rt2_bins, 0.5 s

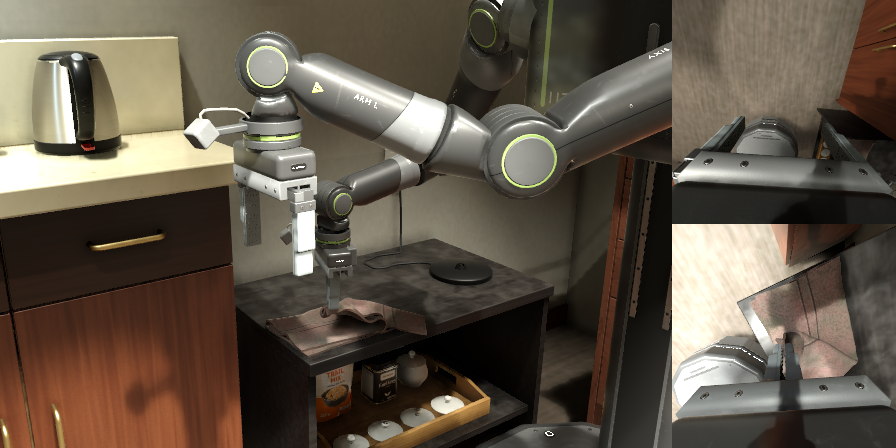R 274 -459 544, 0 0 -100, -31 -95 0, 4. L 593 -92 826, 0 0 -100, 0 -100 0, 110. Camera 939 555 1083, -53 -80 -30, -83 55 0

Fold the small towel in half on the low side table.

0 115 124 141 128 128 95 246 128 128 128 128 128 128 0
